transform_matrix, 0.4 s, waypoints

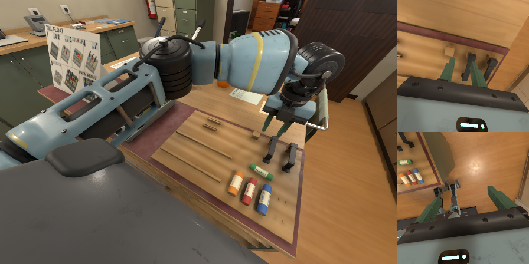R 322 -288 257, 0 0 -100, 0 -100 0, 110. L 569 -15 75, 0 1 -100, 0 -100 -1, 36. Base. Head 32 49. Camera 190 41 401, 56 35 -75, 52 -85 0
right matrix: 1.000 0.000 0.001 0.322 0.000 -1.000 -0.001 -0.288 0.001 0.001 -1.000 0.257; gripper: 0.110
left matrix: 1.000 -0.003 -0.005 0.569 -0.003 -1.000 0.007 -0.015 -0.005 -0.007 -1.000 0.075; gripper: 0.036
base: 0.000 0.000 0.000
head: 0.551 0.850

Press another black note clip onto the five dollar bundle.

right matrix: 1.000 0.000 0.001 0.322 0.000 -1.000 0.000 -0.288 0.001 0.000 -1.000 0.257
left matrix: 1.000 0.005 -0.001 0.572 0.005 -1.000 -0.002 -0.038 -0.001 0.002 -1.000 0.065
head: 0.549 0.850
